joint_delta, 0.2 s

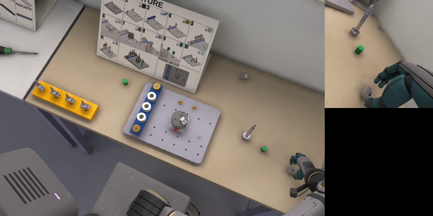R joints -84 -63 -111 72 -23 63 -68, 406 -372 36, 0 0 -100, 91 42 0, 32, tips 13 17 104, 18 62 105, 3 62 105. Torso joints 475. Base. Camera 9 -63 1126, 34 16 -93, 44 -90 1

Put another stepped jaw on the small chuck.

R504499499508499494499501t500500500i500500500m500500500 B500500500
